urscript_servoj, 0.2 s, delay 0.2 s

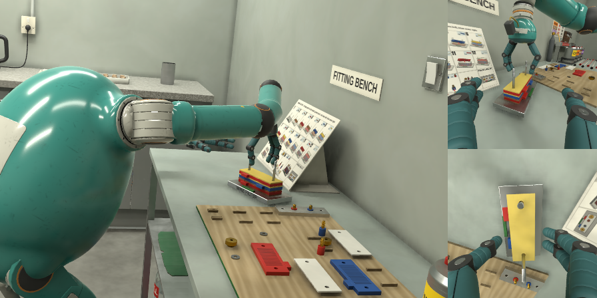R joints 110 41 -58 56 80 -100 48, 657 -144 117, 0 0 -100, 99 -17 0, 66, tips 0 -42 146, 12 41 147, -12 41 147. L joints 92 59 -77 80 9 39 157, 621 19 129, 18 -98 -9, -98 -18 0, 126, tips 0 75 145, 12 -74 147, -12 -74 147. Torso joints 369. Base. Camera -782 -1230 583, 73 64 -24, 67 -73 11
servoj([1.9115, 0.7146, -1.0136, 0.9842, 1.3968, -1.7527, 0.8317]) # right
rq_move(121) # right
set_thumb([0.000, -0.042, 0.146]) # right
set_index([0.012, 0.041, 0.147]) # right
set_middle([-0.012, 0.041, 0.147]) # right
servoj([1.6042, 1.0296, -1.3486, 1.3913, 0.1565, 0.6780, 2.7405]) # left
rq_move(0) # left
set_thumb([0.000, 0.075, 0.145]) # left
set_index([0.012, -0.074, 0.147]) # left
set_middle([-0.012, -0.074, 0.147]) # left
set_torso([0.369])
set_base([0.000, 0.000, 0.0000])

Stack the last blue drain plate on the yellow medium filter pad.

servoj([1.9459, 0.7753, -0.9760, 1.0390, 1.4204, -1.8305, 0.8536]) # right
rq_move(117) # right
set_thumb([0.000, -0.043, 0.146]) # right
set_index([0.012, 0.042, 0.147]) # right
set_middle([-0.012, 0.042, 0.147]) # right
servoj([1.6048, 1.0294, -1.3490, 1.3921, 0.1562, 0.6767, 2.7409]) # left
set_base([0.000, 0.000, 0.0003])
